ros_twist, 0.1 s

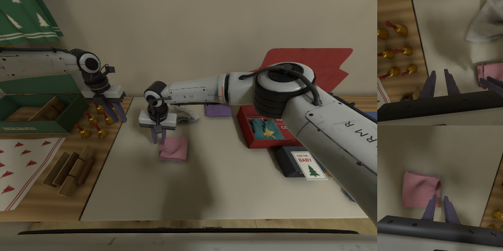R 462 132 67, 0 16 -99, 1 99 16, 23. L 542 314 124, 0 1 -100, -1 -100 -1, 28. Base. Head 0 50. Camera 147 0 549, 64 0 -77, 0 -100 0

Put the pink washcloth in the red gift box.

right_twist: {linear: {x: 0.000, y: 0.000, z: 0.000}, angular: {x: 0.00, y: 0.00, z: 0.00}}
right_gripper: {position: 0.028}
left_twist: {linear: {x: 0.000, y: 0.000, z: 0.000}, angular: {x: 0.00, y: 0.00, z: 0.00}}
left_gripper: {position: 0.028}
cmd_vel: {linear: {x: 0.000, y: 0.000}, angular: {z: 0.00}}
head: {pan: 0.00, tilt: 0.00}
